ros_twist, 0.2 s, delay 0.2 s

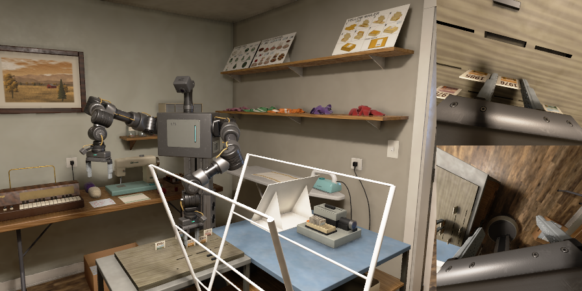R 580 -256 1146, 0 0 -100, 0 -100 0, 110. L 536 212 849, 0 0 -100, 78 -63 0, 49. Base. Camera 1836 760 1502, -94 -30 -14, -30 95 0

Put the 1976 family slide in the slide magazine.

right_twist: {linear: {x: 0.000, y: 0.000, z: 0.000}, angular: {x: 0.00, y: 0.00, z: 0.00}}
right_gripper: {position: 0.110}
left_twist: {linear: {x: -0.004, y: 0.002, z: 0.198}, angular: {x: 0.00, y: 0.00, z: 0.00}}
left_gripper: {position: 0.045}
cmd_vel: {linear: {x: 0.000, y: 0.000}, angular: {z: 0.00}}
